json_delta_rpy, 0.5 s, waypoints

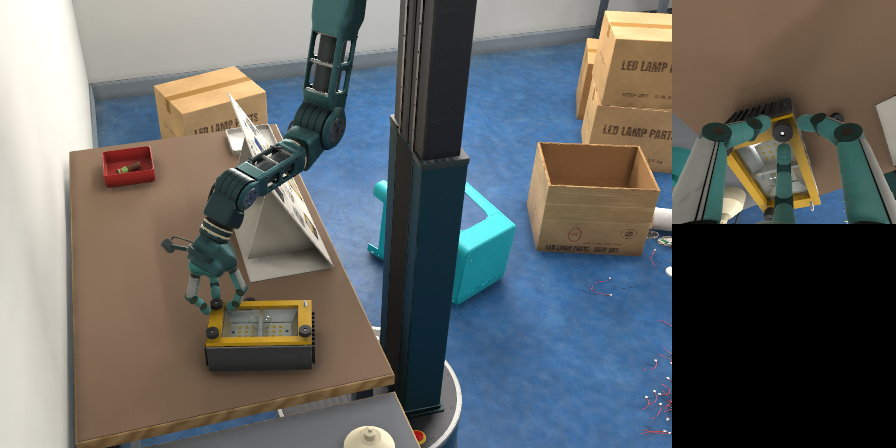R 404 263 94, 0 1 -100, -87 -50 0, 37, tips 0 -27 153, 23 13 153, -23 13 153. Base. Camera 463 1443 1117, -20 -79 -58, -97 25 0

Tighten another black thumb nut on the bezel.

{"arm": {"position": {"x": 0.0, "y": -0.4, "z": 0.1}, "grip": 0.05, "thumb": {"thumb_x": 0.0, "thumb_y": 7.7, "thumb_z": -0.2}, "index": {"index_x": -9.4, "index_y": -5.5, "index_z": -0.4}, "middle": {"middle_x": 9.6, "middle_y": -5.6, "middle_z": -0.4}}, "base": {"forward": -0.1, "left": 0.0, "turn_left": 0.0}}
